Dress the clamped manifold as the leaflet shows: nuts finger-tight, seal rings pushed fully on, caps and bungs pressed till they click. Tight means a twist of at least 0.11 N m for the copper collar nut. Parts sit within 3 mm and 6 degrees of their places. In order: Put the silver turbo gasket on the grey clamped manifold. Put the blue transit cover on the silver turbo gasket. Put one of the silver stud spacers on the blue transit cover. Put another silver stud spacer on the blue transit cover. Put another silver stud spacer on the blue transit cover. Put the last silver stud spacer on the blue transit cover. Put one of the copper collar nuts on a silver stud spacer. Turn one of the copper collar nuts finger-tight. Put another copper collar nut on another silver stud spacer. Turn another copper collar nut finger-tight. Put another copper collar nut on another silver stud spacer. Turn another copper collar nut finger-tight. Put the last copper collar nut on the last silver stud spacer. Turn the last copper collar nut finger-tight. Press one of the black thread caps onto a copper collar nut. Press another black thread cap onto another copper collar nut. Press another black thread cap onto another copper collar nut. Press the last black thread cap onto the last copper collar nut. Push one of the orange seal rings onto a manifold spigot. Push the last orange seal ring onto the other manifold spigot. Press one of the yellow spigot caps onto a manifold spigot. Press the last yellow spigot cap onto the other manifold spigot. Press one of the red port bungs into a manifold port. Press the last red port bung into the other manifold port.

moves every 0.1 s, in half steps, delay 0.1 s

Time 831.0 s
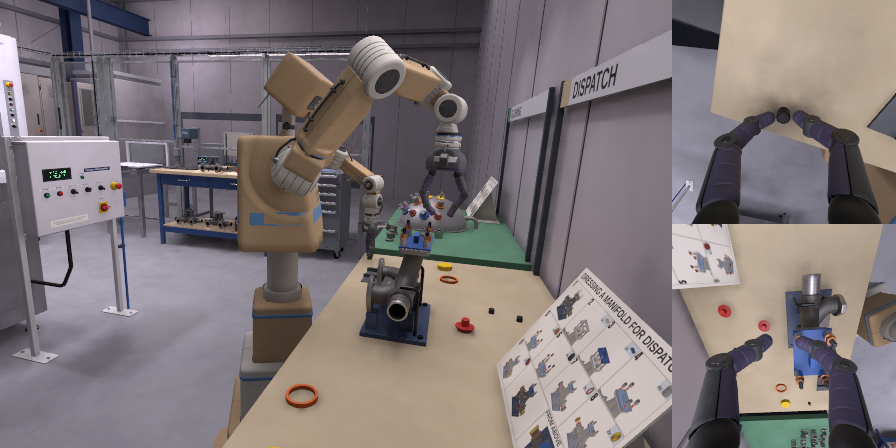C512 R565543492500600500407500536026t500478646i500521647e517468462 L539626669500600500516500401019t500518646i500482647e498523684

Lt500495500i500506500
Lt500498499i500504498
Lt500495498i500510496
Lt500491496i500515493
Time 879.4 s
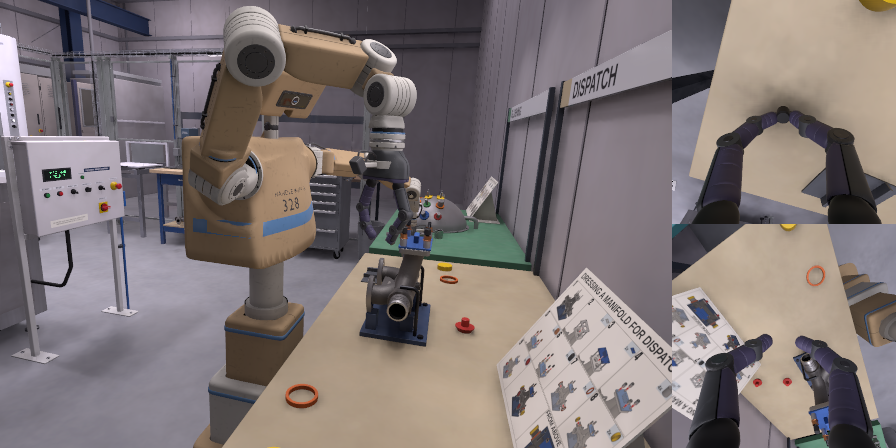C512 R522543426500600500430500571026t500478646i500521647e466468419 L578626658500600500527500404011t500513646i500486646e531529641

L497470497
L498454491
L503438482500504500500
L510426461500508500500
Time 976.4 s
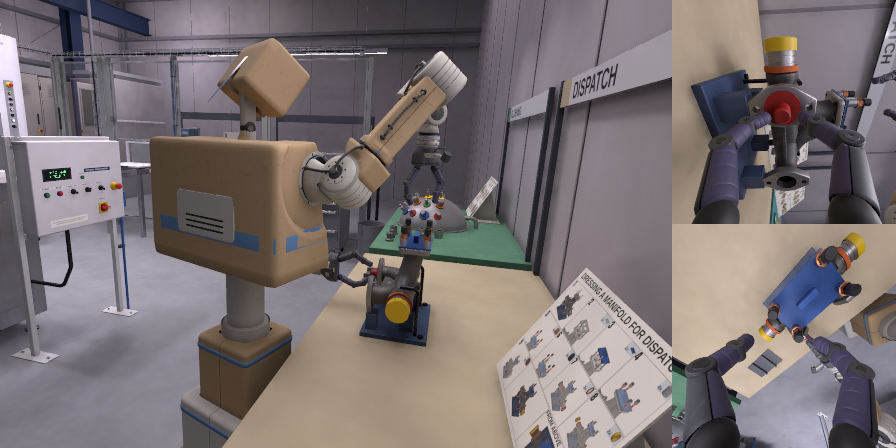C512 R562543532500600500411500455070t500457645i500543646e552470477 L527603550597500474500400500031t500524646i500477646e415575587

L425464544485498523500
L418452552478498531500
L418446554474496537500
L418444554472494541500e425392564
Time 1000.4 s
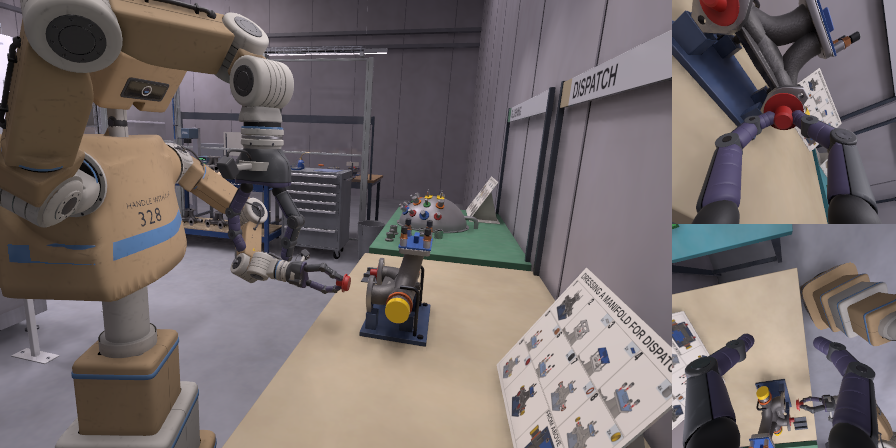C512 R474543398500600501412500547070t500457645i500543646e423470374 L504601514596505474492412453016t500516646i500483647e429568579

L491512486504500492500e488526476
L493504495
hold
hold
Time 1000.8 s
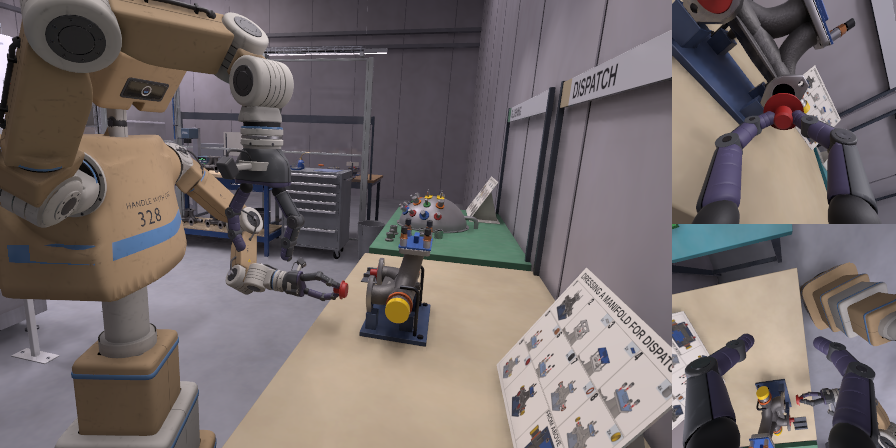C512 R474543398500600501412500547070t500457645i500543646e423470374 L503604512596500474487413452016t500516646i500483647e426575573

hold
hold
L498496501
L500496503
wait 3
L502498499
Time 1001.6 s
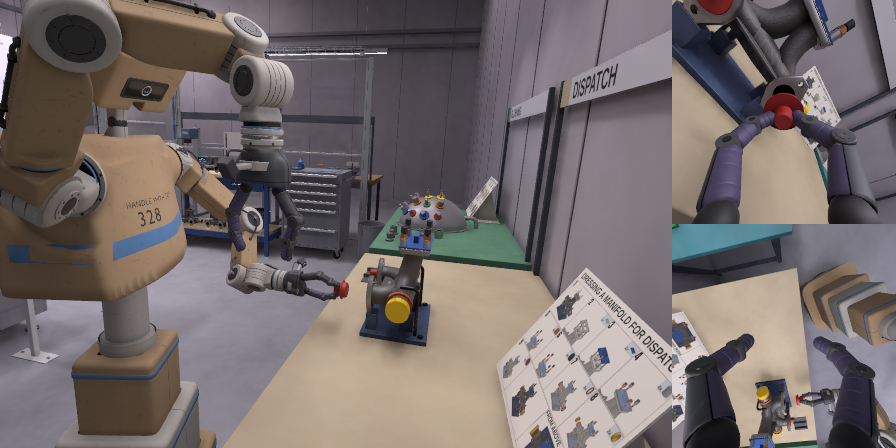C512 R474543398500600500412500547070t500457645i500543646e423470374 L503604512596500474487413452016t500516646i500483647e426574573

L510498497500498500500
L521496494
L528496490
L532496489501498502500
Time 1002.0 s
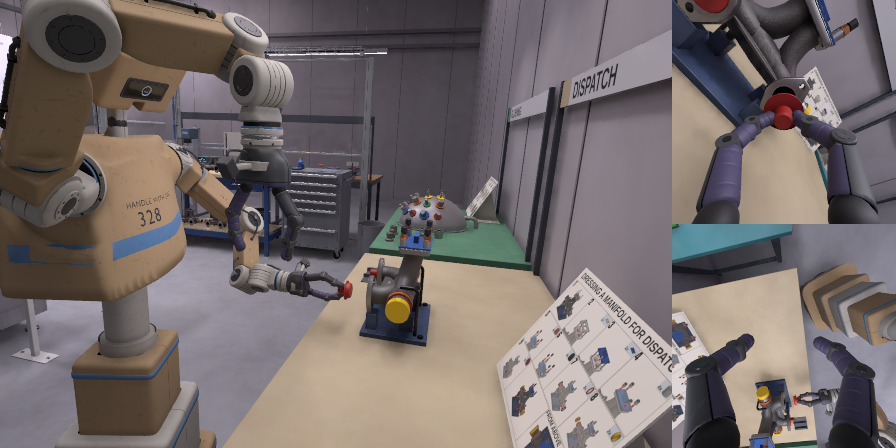C512 R474543398500600500412500547070t500457645i500543646e423470374 L507604511597500474487414451016t500516646i500483647e427574572

L534498491
L529498492
L525496493
L519496495
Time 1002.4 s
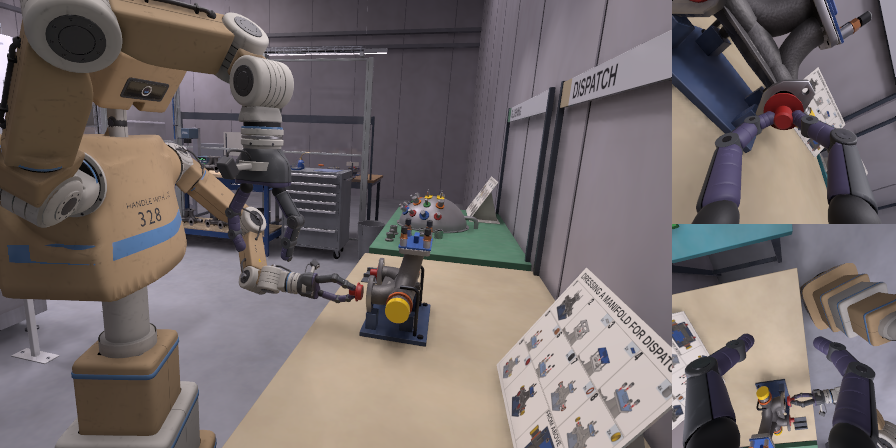C512 R474543398500600500412500547070t500457645i500543646e423470374 L514604509597501475488414451016t500516646i500483647e430574568

L515496496498500501500
L512498498
L509496498
L506496498
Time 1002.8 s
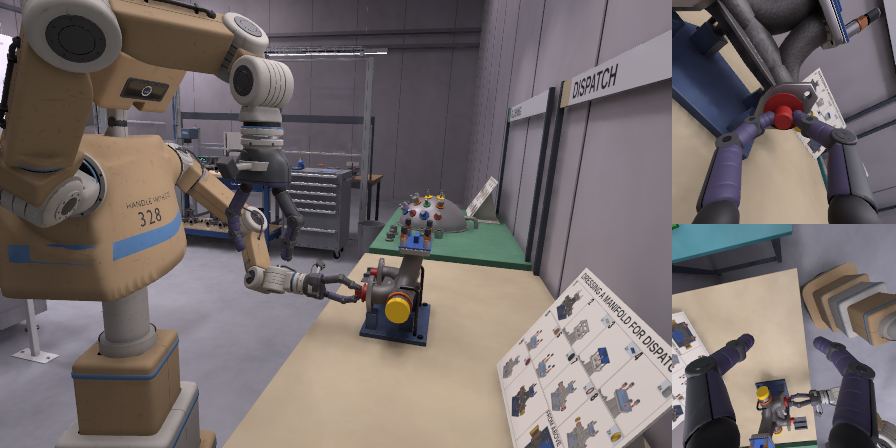C512 R474543398500600501412500547070t500457645i500543646e423470374 L518604508597501475489413451016t500516646i500483647e431573566

L503496500
L500496500
hold
hold
hold
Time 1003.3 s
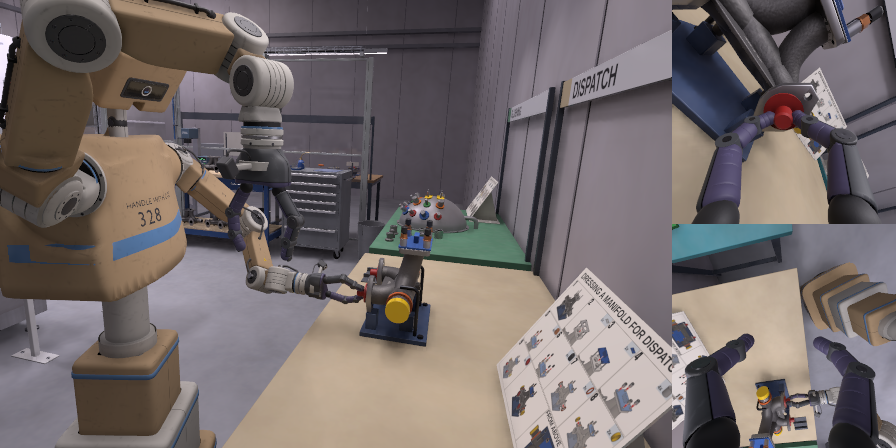C512 R474543398500600501412500547070t500457645i500543646e423470374 L519604507597501475489413451016t500516646i500483647e431573566

L498498501
L500498500
L502496499
L504496499
L507498499
L507498499
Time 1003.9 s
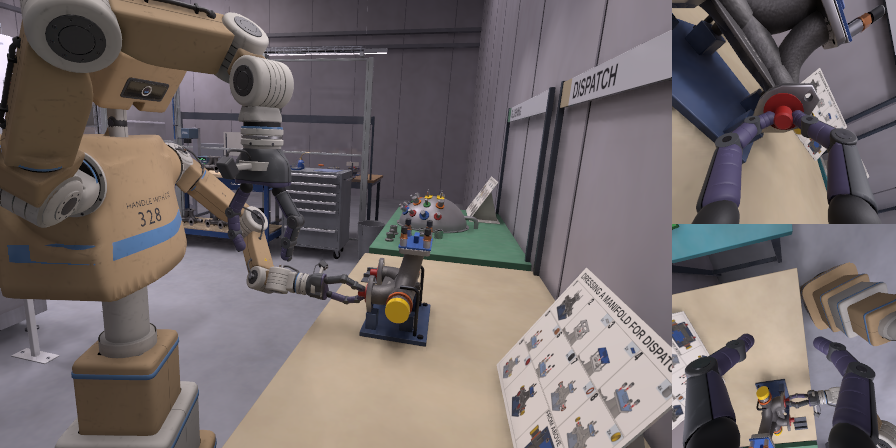C512 R474543398500600501412500547070t500457645i500543646e423470374 L520604507597501475489413451016t500516646i500483647e432573565

L510496497
L513496497
L516496497
L517496496
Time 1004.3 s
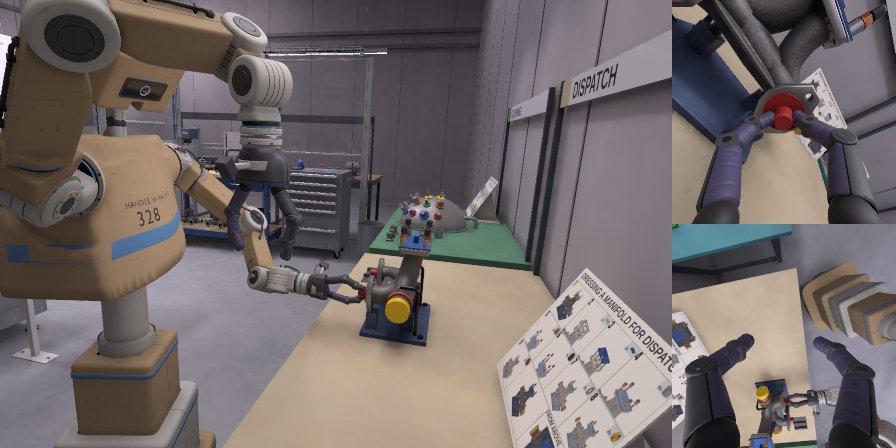C512 R473543398500600500412500547070t500457645i500543646e423471375 L520604507597501475489413451016t500516645i500484646e432573564

hold
L515496496
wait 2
L504498499
L496498501t500493498i500512496
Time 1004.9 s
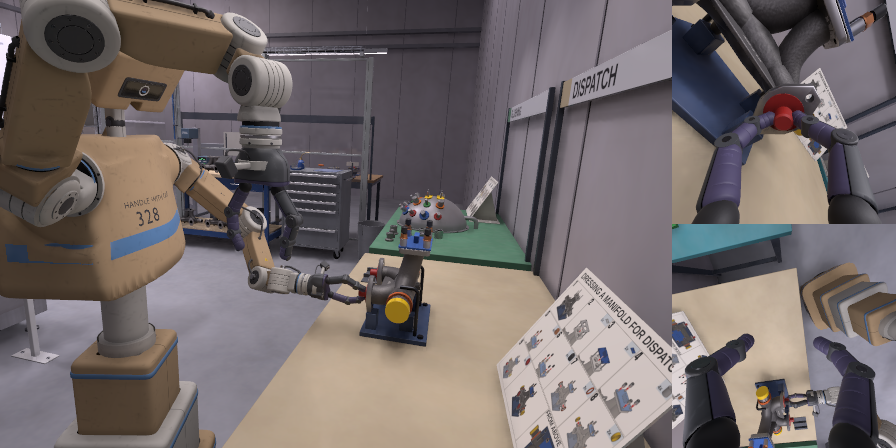C512 R473543398500600500412500547070t500457645i500543646e424471375 L520604507597501475489413452016t500516645i500484646e432573564

L494498502t500497499i500504499
Lt500501500i500499500
Lt500502499i500497500
Lt500504500i500495500
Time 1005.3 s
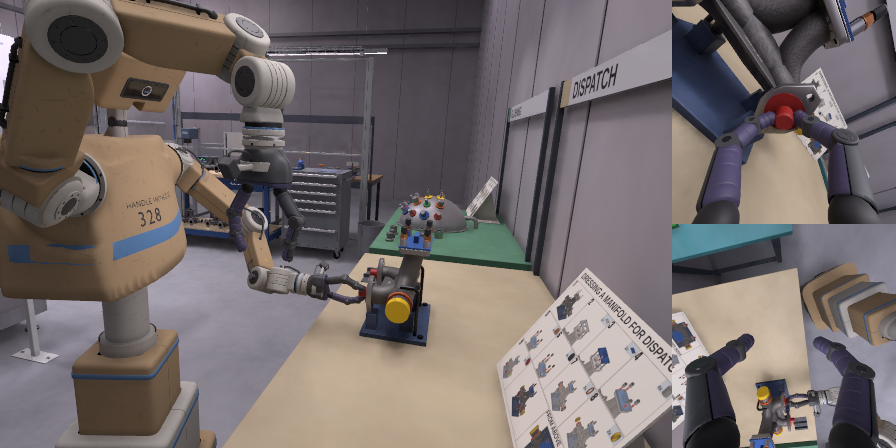C512 R474543398500600500412500547070t500457645i500543646e423471375 L520604507597501475489413451018t500518646i500483646e432573565

hold
Lt500502500
Lt500502500i500498500
Lt500502500i500498500
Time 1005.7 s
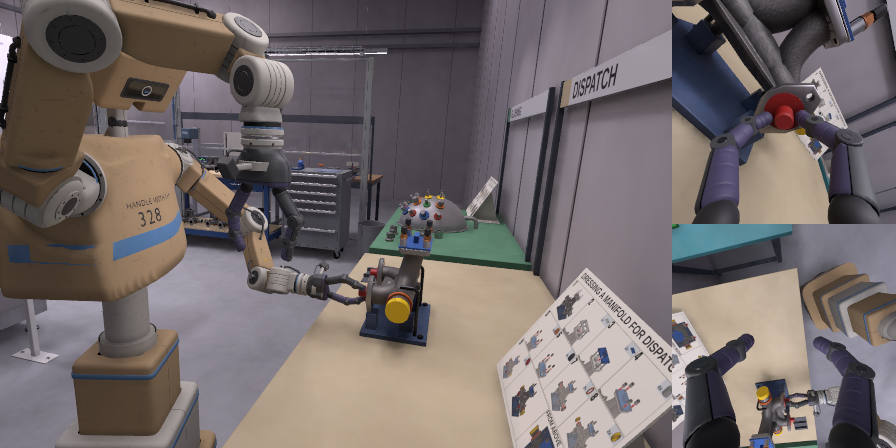C512 R474543398500600501412500547070t500457645i500543646e423470374 L520604507597501475489413451027t500522645i500478646e432573565

hold
hold
Lt500501500
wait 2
L494498502
L487498503
L477498506
L468496511t500507500i500493500
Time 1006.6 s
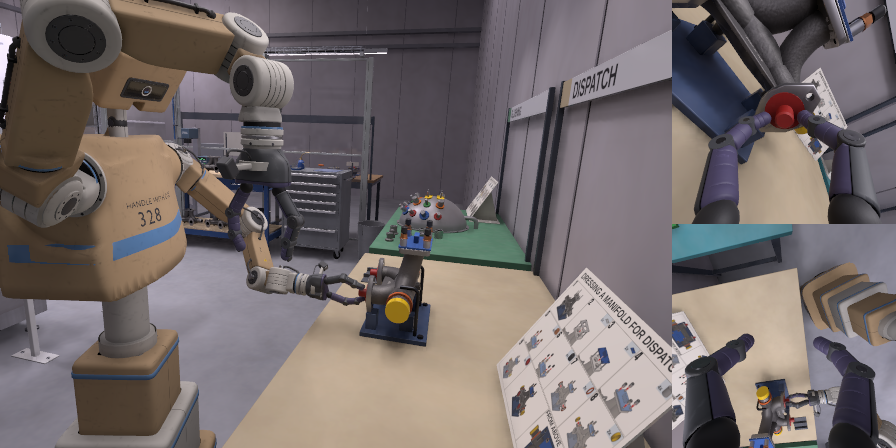C512 R474543398500600501412500547070t500457645i500543646e423470374 L519604507597501475489413451030t500524645i500477646e431573565

L462482526495498507500t500515500i500485500e498484538
L463464543490498516500
L473444558484498531500
L482428566479496543500
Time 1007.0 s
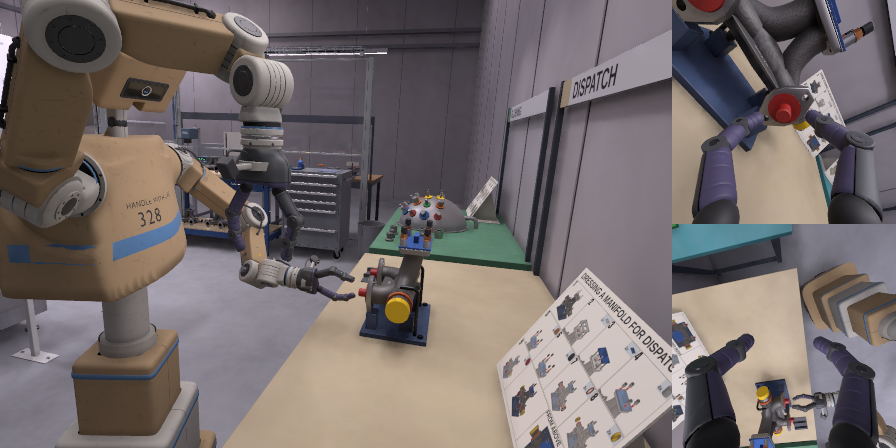C512 R474543398500600501412500547070t500457645i500543646e423470374 L512601513597506476495411454053t500536646i500466646e430570574

L483428555479494543500e492394597
L483436542482494538500e492390576
L482446535484494537500t500500501e493388558
L481452534485492535500e496388539
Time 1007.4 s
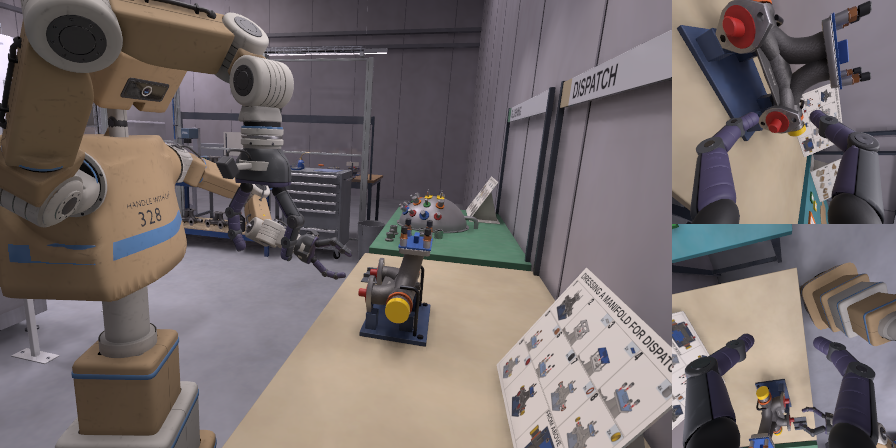C512 R474543398500600500412500547070t500457645i500543646e423471374 L508588524592531477523408468060t500539645i500462646e428549595

L481456536485488535500e504390520
L481458536486486537500e511396501
L478452539487484544500e514392489
L473444546485478551500e507394484
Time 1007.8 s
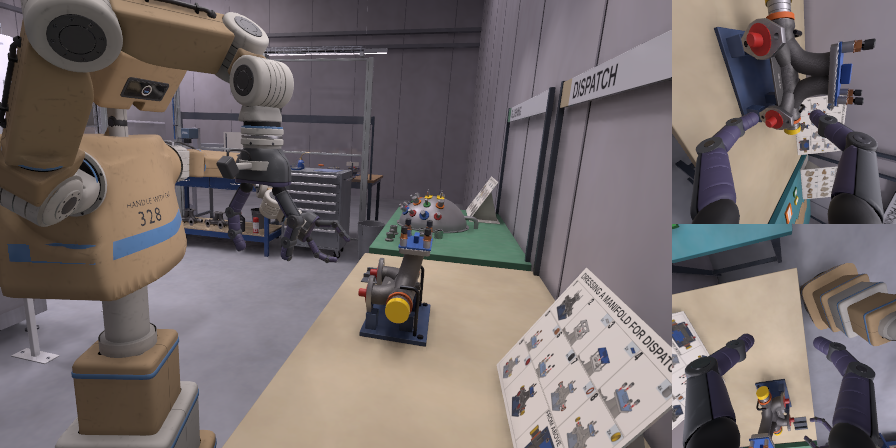C512 R474543398500600500412500547070t500457645i500543646e423470374 L504579531584550478547414482060t500539646i500462646e428527600

L465440549486470555500e502404480
L461438547487466557500e499414477
L459438544488464559500e498418473
L455440540492464556500e498420466
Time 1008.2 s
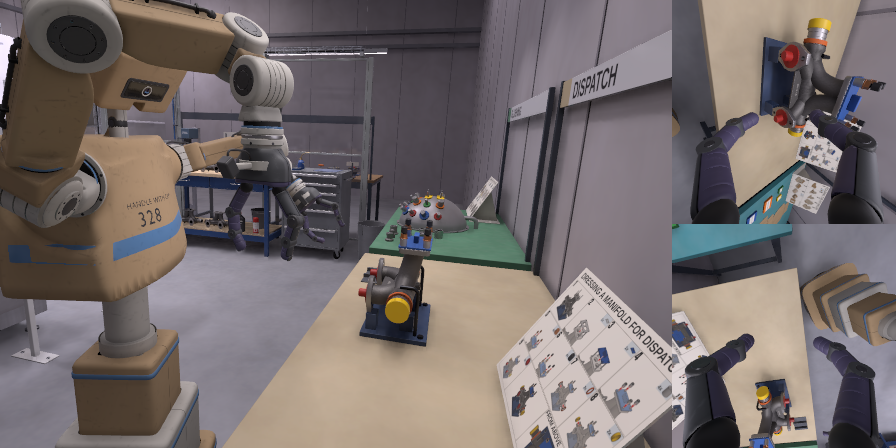C512 R474543398500600500412500547070t500457645i500543646e423471374 L497568541563576484577436502060t500539646i500462646e427507598

L449436539496462555500e494412458
L444438538497462554500e491412451
L438438535499462550500e486414445
L432436537504460549500e483416439
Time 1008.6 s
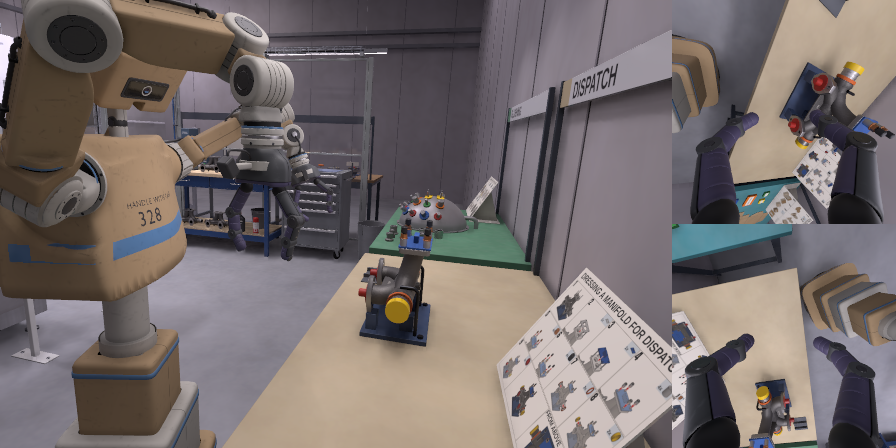C512 R474543398500600500412500547070t500457645i500543646e423471374 L486557550532594492592471527060t500539646i500462646e424490592

L434440533505466540500e483430441
L442450524506474529500e481444451
L457466517505482519500e484462461
L470478511503490513500e490474472
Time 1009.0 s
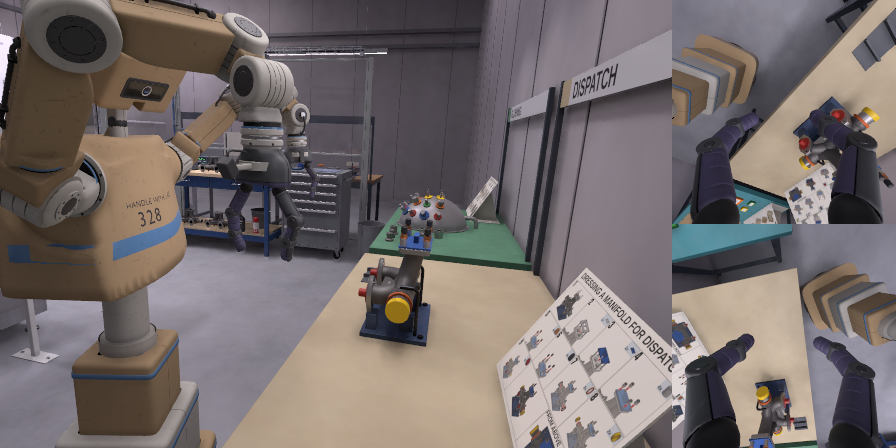C512 R474543398500600500412500547070t500457645i500543646e423471374 L472546557506600499587495549060t500539646i500462646e419475582

L483488504
L491494502501498502500
hold
hold
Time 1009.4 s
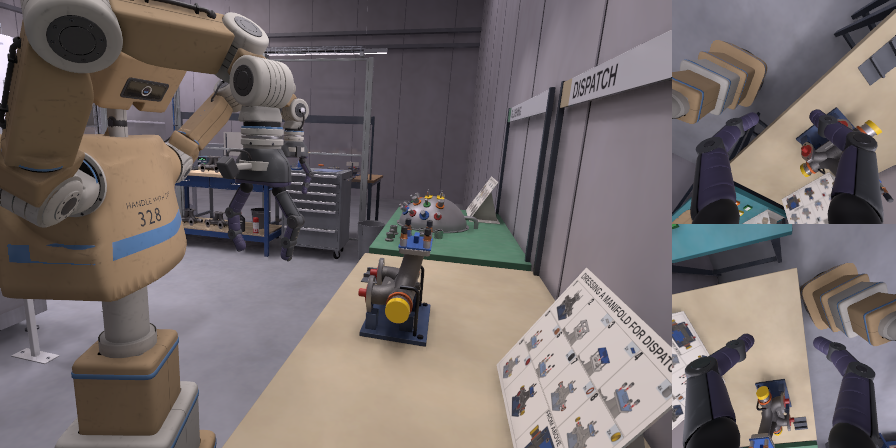C512 R474543398500600500412500547070t500457645i500543646e423471374 L468543558500600501585500553060t500539646i500462646e417472579

hold
hold
hold
L496498498
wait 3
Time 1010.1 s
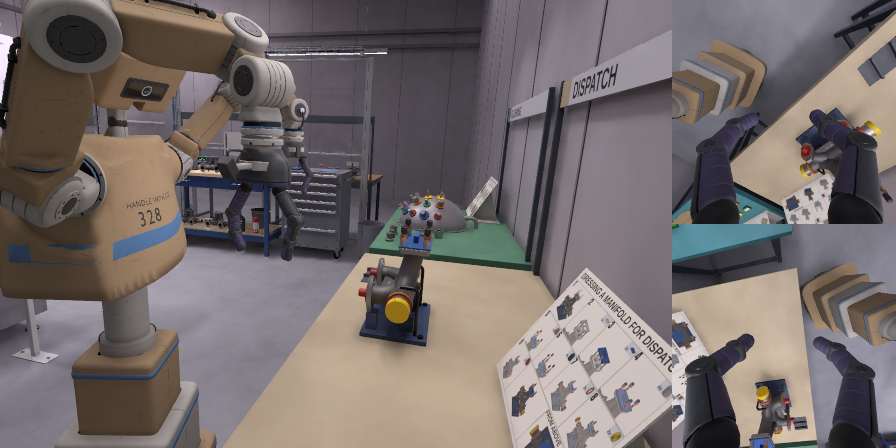C512 R474543398500600500412500547070t500457645i500543646e423471374 L468543558500600501585499553060t500539646i500462646e417472579

hold
hold
hold
hold
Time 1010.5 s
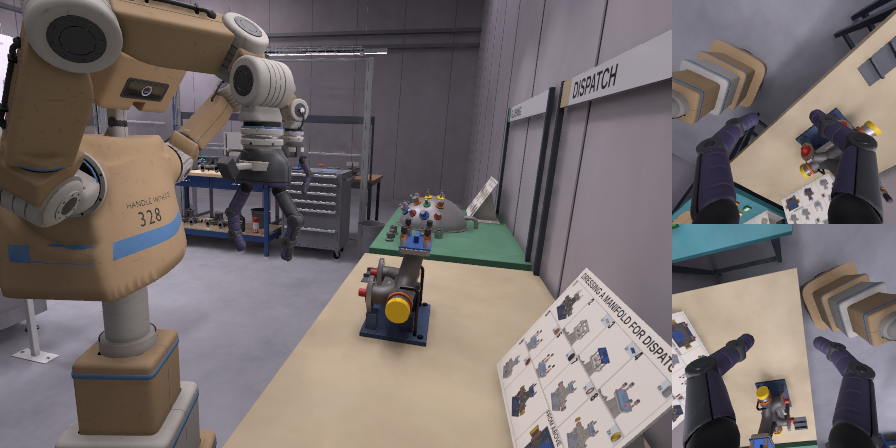C512 R474543398500600500412500547070t500457645i500543646e423471374 L468543558500600501585499553060t500539646i500462646e417472579

hold
hold
hold
hold
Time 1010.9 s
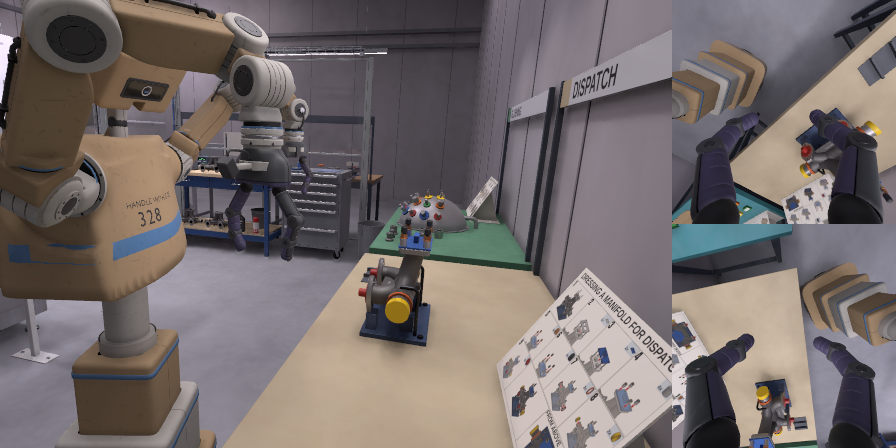C512 R474543398500600500412500547070t500457645i500543646e423471374 L468543558500600501585499553060t500539646i500462646e417472579

done
